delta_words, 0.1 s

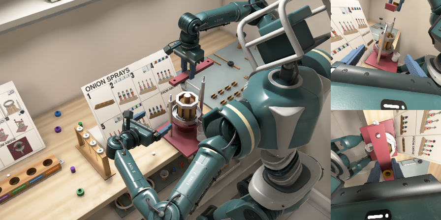R 63 765 1053, -1 100 3, -65 -3 76, 30. L -60 854 893, 57 21 79, 81 0 -58, 109. Base. Camera 1057, -2 67 74, 100 3 0

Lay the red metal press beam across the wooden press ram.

R left 12 down 12 near 17 tipaway 0 close 29 L right 0 B500500500
